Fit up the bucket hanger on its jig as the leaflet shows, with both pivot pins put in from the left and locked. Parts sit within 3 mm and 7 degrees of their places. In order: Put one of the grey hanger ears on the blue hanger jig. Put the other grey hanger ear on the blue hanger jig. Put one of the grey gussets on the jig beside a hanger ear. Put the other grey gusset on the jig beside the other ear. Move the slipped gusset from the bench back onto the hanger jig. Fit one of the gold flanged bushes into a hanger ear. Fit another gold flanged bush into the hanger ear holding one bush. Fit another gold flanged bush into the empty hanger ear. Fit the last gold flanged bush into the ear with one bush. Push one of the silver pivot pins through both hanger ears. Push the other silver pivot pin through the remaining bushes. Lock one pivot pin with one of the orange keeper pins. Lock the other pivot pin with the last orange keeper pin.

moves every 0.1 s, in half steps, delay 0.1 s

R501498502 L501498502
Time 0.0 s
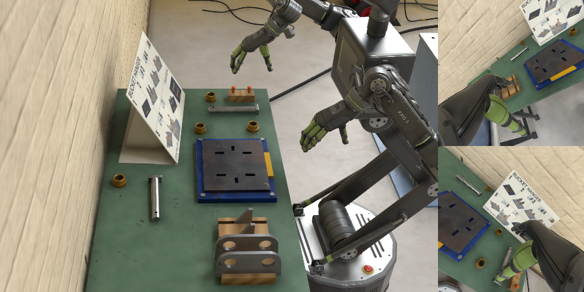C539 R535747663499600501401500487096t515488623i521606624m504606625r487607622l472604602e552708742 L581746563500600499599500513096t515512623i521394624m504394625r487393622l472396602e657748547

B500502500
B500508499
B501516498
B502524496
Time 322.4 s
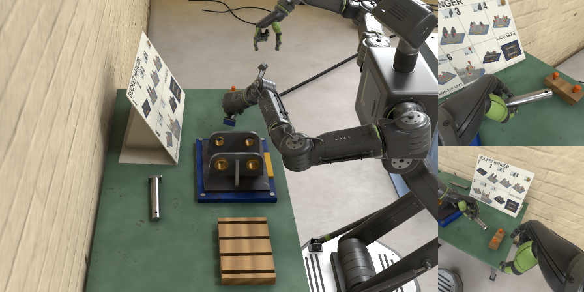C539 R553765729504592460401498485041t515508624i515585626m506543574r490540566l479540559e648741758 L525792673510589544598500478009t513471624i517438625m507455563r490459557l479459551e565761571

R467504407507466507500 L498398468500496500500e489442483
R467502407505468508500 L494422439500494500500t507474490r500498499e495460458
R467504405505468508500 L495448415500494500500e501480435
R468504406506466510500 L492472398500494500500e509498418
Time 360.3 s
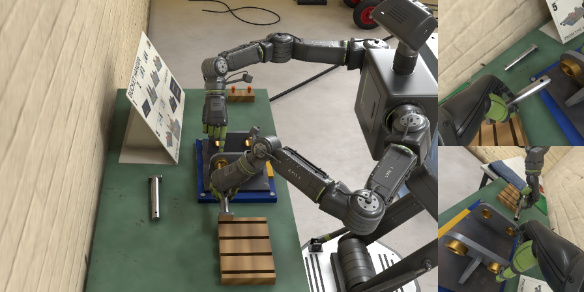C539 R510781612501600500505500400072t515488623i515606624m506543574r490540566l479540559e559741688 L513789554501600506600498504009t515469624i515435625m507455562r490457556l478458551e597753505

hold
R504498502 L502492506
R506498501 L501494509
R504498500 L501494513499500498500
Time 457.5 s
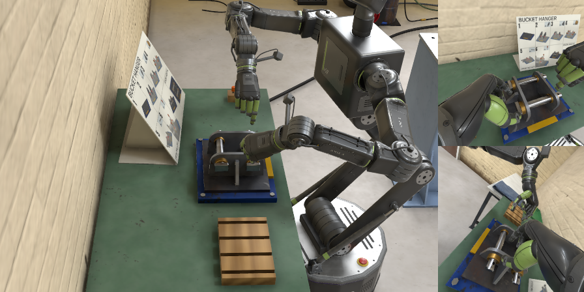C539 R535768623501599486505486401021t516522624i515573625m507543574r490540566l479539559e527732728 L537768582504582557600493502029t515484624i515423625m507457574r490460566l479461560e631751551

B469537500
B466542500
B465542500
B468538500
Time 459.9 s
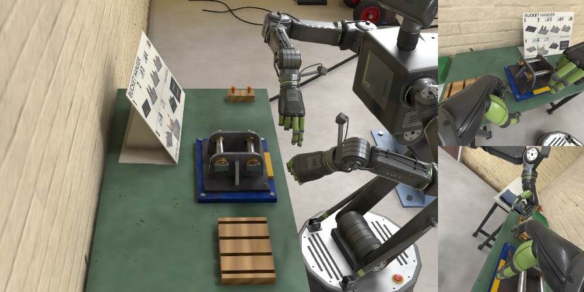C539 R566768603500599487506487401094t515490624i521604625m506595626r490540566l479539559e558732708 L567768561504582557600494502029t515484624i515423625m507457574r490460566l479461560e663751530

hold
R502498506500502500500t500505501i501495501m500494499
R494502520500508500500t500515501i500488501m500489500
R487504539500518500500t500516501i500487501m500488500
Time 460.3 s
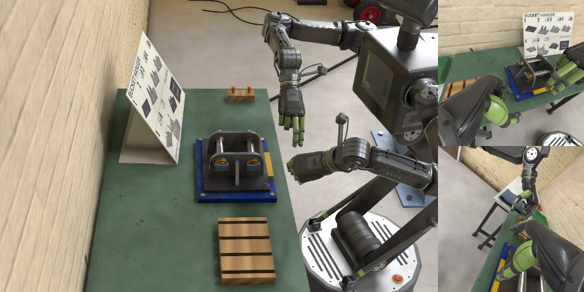C539 R566768603500599487504487401096t515491624i524602625m506601625r490540566l479539559e558732708 L568768561504582557600494502029t515484624i515423625m507457574r490460566l479461560e663751530

R482508557502526499500t500513500i500489500m500488500
R478510569501532497500t500512500i500489500m500488500
R476512573502536496500t500514500i500489500m500488500
R474512571503536498500t500513500i500489500m500488500e510488563
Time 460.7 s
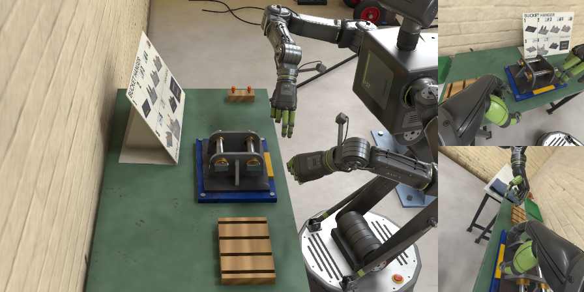C539 R561770616499599487483487402061t515509624i524586626m506585625r490540566l479539559e558731720 L568768562504582557600494502029t515484624i515423625m507457574r490460566l479461560e663751530

R474512571503534498500t500511500i500489500m500488500e512490559
R474510571503534498500t500509500i500488500m500488500e512498556
R474512574503536498500t500501500i500498500m500499500e515500560
R474512574502536499500t500506499i500496499m500497499r500500498l500500498e516502551
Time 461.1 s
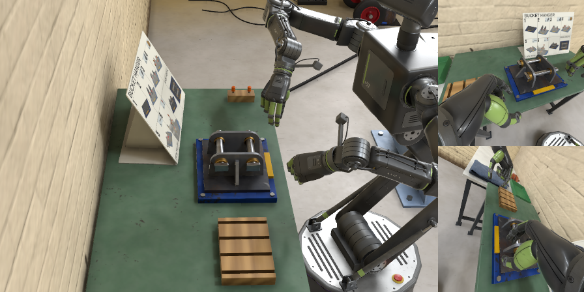C539 R555773631498599489457490410033t515523624i524572626m506571625r490540566l479539559e560729733 L568768561504582557600494502029t515484624i515423625m507457574r490460566l479461560e663751530

R474512571502534499500t500499500m500499500r499500500l501500500e517504553
R474512571502534496500t500504499i500495499m500495499r500500499e519504547
R476512573502534496500t500501500i500498500m500498500r500500501l500500501
R476512573503534498500t500503500i500500501
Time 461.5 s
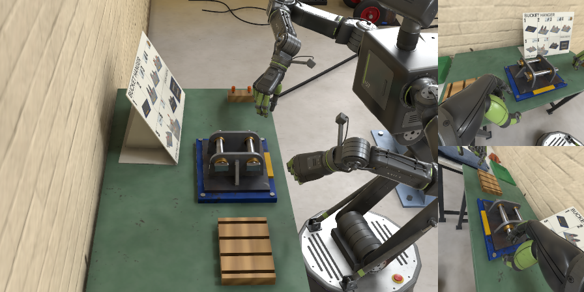C539 R549776647497600491435491425029t515525624i524569625m506569625r490540565l479539559e564730745 L568768562504582557600494502029t515484624i515423625m507457574r490460566l479461560e663751530

R473512572503536498500t500500501i500500501r500500501
R473512572503536498500t500502500i500499500m500498500
R474512571503534498500t500499500i500499500m500500501
R474512571503534498500e523504535
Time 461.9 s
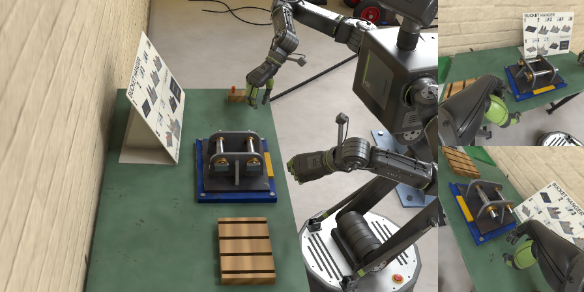C539 R543779663497600494417494445026t515527624i524568625m506568625r490540566l478539559e569732755 L568768562504582557600494502029t515484624i515423625m507457574r490460566l479461560e663751530

R474512574502536499500m500501500e525500536
R476512573502536499500
R474512571503534498500
R474514571502534496500
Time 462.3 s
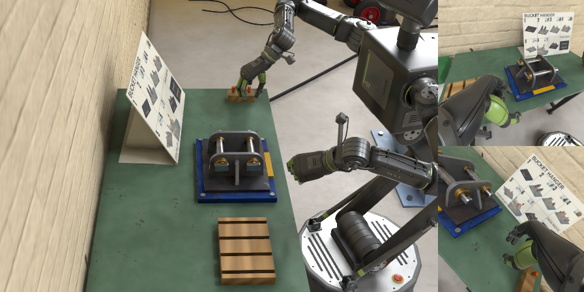C539 R537782678497600496405496469028t515525624i524568626m506568625r490540566l478539559e575734763 L568768562504582557600494502029t515484624i515423625m507457574r490460566l479461560e663751530

R473512572502536496500
R474512571503536498500
R474512571503534498500
R473512572502534499500
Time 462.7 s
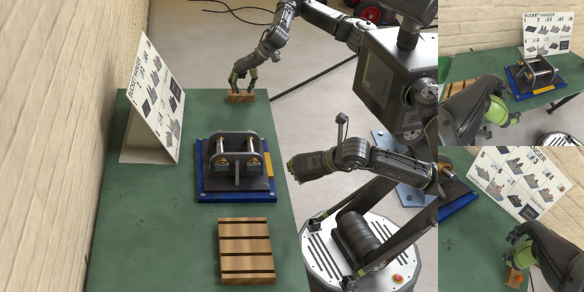C539 R531785694498600498400498496028t515525624i524568626m506568625r490540566l478539559e579736769 L567768562504582557600494502029t515484624i515423625m507457574r490460566l479461560e663751530

R474512571502536499500
R476510570503534498500e513502513
R480510561503530498500e509496506
R484508546502522499500
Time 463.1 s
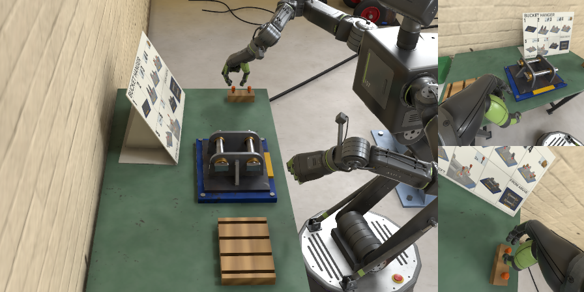C539 R525788709500600500402500521028t515525624i524568626m506568625r490540566l478539559e583738773 L567768562504582557600494502029t515484624i515423625m507457574r490460566l479461560e663751530

R492502524502512499500
hold
R501498502
hold
hold
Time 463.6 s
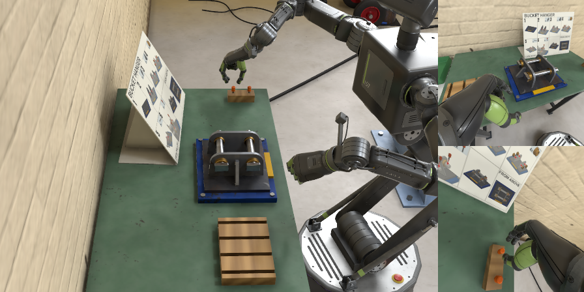C539 R523789714500600500404500529028t515525624i524568626m506568625r490540566l478539559e584737774 L567768562504582557600494502029t515484624i515423625m507457574r490460566l479461560e662751530

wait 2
R502498499
R501500497
hold
R502498499
hold
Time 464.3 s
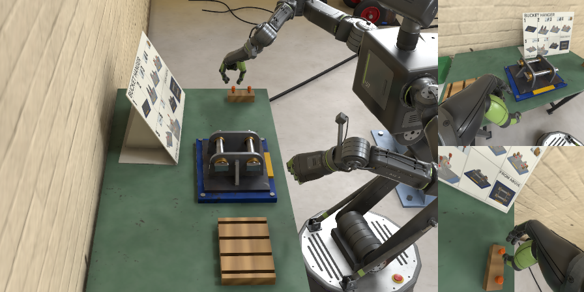C539 R523789713500600500404500529028t515525624i524568626m506568625r490540566l478539559e584738774 L567768562504582557600494502029t515484624i515423625m507457574r490460566l479461560e662751530

hold
R505506497
R508516495
R507526496
R505530497
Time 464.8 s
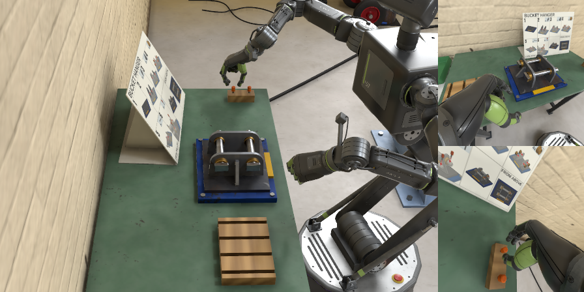C539 R524792712500600500404500529028t515525624i524568626m506568625r490540566l478539559e583738773 L567768562504582557600494502029t515484624i515423625m507457574r490460566l479461560e662751530

R503524498
R503514501
R503506501
hold
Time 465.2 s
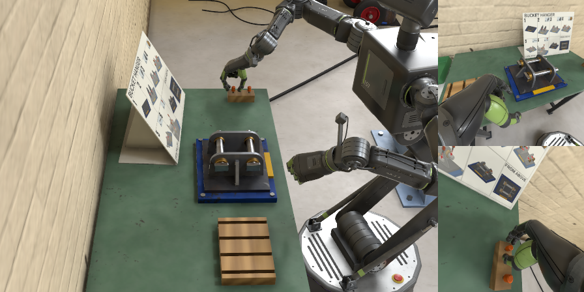C539 R524797712500600501404500529028t515525624i524568626m506568625r490540566l478539559e583740773 L567768562504582557600494502029t515484624i515423625m507457574r490460566l479461560e662751530

hold
R501498502
Rt500504500i500494500m500495500
hold
Rt500504500i500494500m500495500
Rt500504500i500494500m500495500
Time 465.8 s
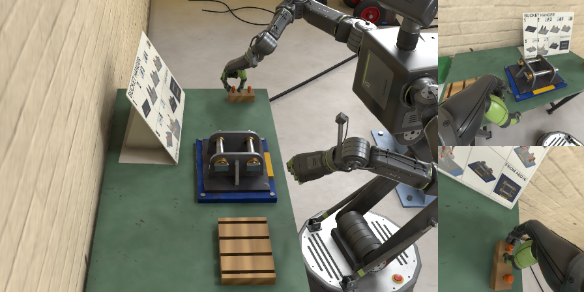C539 R524797712500600500404500529021t515528624i524564626m506565625r490540566l478539559e583740773 L567768562504582557600494502029t515484624i515423625m507457574r490460566l479461560e662751530

Ri500494500m500495500
Rt500503500i500494500m500495500
Rt500504500i500494499m500495500
Rt500504500i500494500m500495500
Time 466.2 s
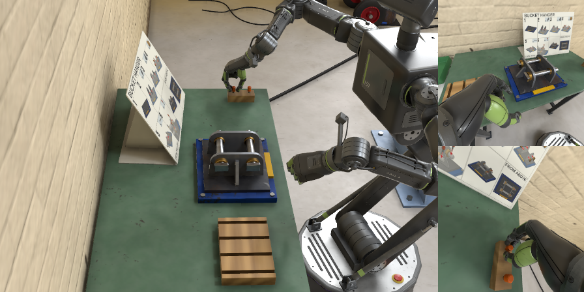C539 R524797712500600500404500529011t515532624i524557626m506559625r490540566l478539559e583740773 L567768562504582557600494502029t515484624i515423625m507457574r490460566l479461560e662751530

Rt500502500i500495500m500500499
Rt500505498i499497498m500497498r500500499
Rt501511496i498496497m499494497r500500497l501500497
hold
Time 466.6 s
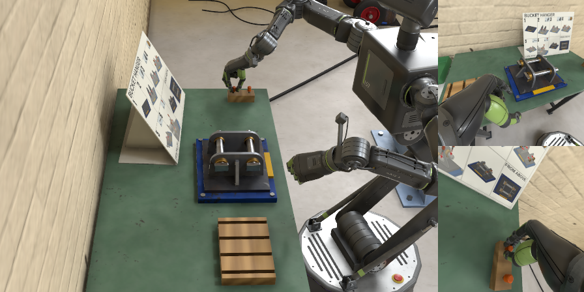C539 R524797712500600500404500529007t515533624i524553626m506558625r490540566l478539559e583740773 L567768562504582557600494502029t515484624i515423625m507457574r490460566l479461560e662751530

Rr500500497
Rt501508498r500500497l501501497
hold
Rt501509498i499495499r500500497
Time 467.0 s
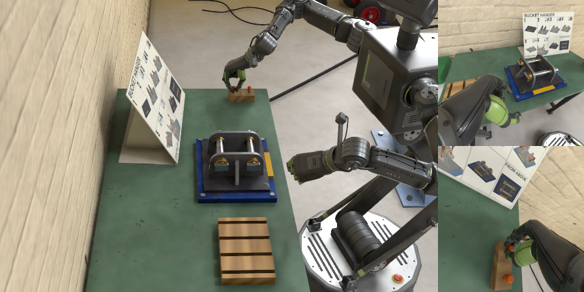C539 R524797712500600500404500529005t515535624i524553625m506557625r490540562l479539556e583740773 L567768562504582557600494502029t515484624i515423625m507457574r490460566l479461560e662751530

Rr500500497l500500498
R503496501
R503486501t500509497m500493497r500501498l500500498
R501474502
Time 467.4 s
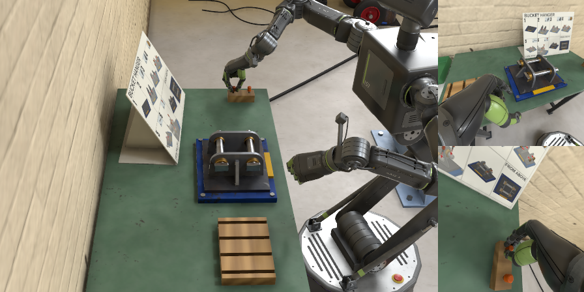C539 R524797712500600500404500529005t516535624i524553626m506557625r490540559l479540553e583740773 L567768562504582557600494502029t515484624i515423625m507457574r490460566l479461560e663751530

R501462502
R501456502t500510497i499495498r499501499l500501499
R502460499
R503470501
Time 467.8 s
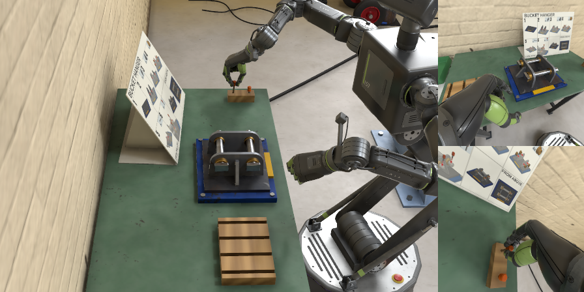C539 R524790712500600500404500529004t515535624i524552625m506557625r490541557l479540552e583738773 L568768562504582557600494502029t515484624i515423625m507457574r490460566l479461560e663751530

R501482502m500493497r500501499l500501499
hold
hold
hold
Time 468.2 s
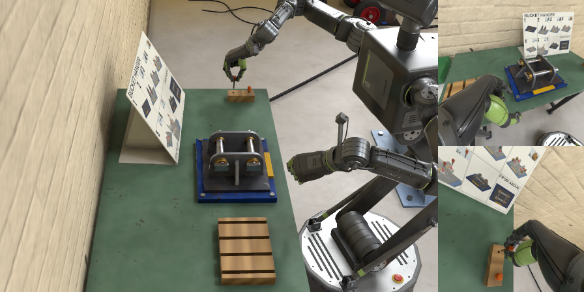C539 R524786712500600500404500529004t515535624i524552625m506557625r490542556l478542551e583737773 L567768562504582557600494502029t515484624i515423625m507457574r490460566l479461560e662751530

hold
R498494475
R494488449e462486463
R488484427e448478441
R486482412e443480430
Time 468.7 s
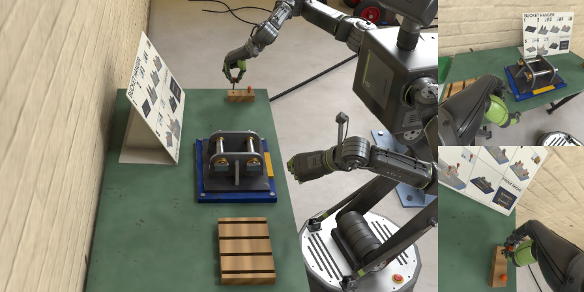C539 R523785707500600500404500529004t515535624i524552625m506557625r490542556l478542551e579736769 L568768562504582557600494502029t515484624i515423625m507457574r490460566l479461560e663751530

R485480407501500497500e444482420
R487478406e450480418
R487478406e455480412
R487480409
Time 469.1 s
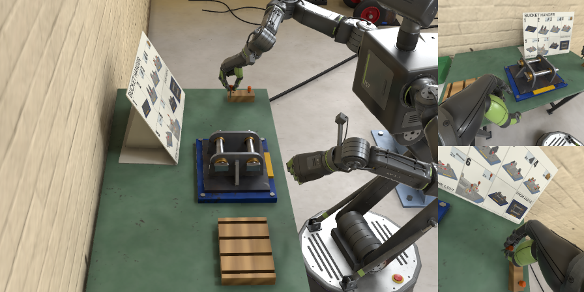C539 R520781687502600501404501529004t515535624i524552625m506557625r490542556l478542551e567731752 L567768562504582557600494502029t515484624i515423625m507457574r490460566l479461560e663751530

R487482409
R485480407499500498500
R485480407
R487480409
